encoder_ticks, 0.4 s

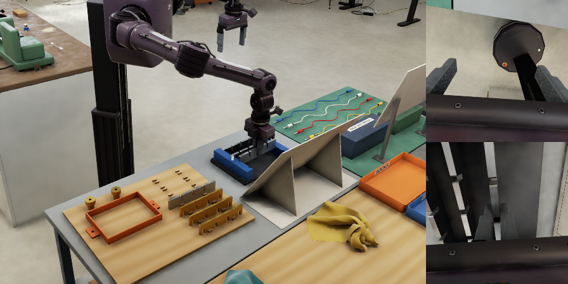R joints 86 27 -111 73 -65 3 -99, 558 -167 65, 2 3 -100, 82 -57 0, 8. L joints 142 22 -111 114 -69 43 151, 386 49 378, 0 1 -100, -51 -86 -1, 110. Torso joints 843. Base. Camera 721 -1591 962, -20 83 -52, 97 26 5
3029,2360,790,2877,1303,2085,927,8,3663,2293,781,3350,1259,2537,3765,110,843,0,0,2048

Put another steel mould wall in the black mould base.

3003,2324,775,2823,1308,2088,915,0,3663,2293,782,3351,1259,2537,3766,110,843,0,0,2048
